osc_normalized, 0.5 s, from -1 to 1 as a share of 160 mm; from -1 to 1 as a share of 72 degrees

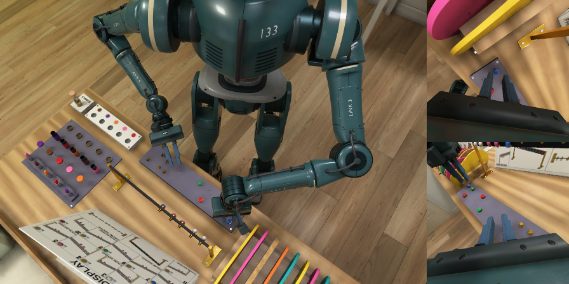R 266 -188 49, 74 40 -53, 43 -90 -7, 17. L 425 23 46, 9 -4 -100, 27 -96 6, 21. Base. Camera 698 47 1037, -47 -10 -88, -17 99 -3

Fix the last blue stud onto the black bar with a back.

[-0.018, -0.001, -0.079, -0.023, -0.047, 0.016, 0.69, 0.002, 0.012, -0.042, 0.015, 0.048, 0.010, 0.63, 0.000, 0.000, 0.000]
